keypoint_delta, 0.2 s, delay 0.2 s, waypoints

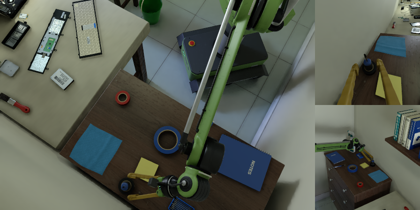R -105 892 -52, -78 62 -3, -4 1 100, 57. Camera 1826, -2 96 27, 100 2 0

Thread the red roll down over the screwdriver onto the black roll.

R509455522514511488502507496
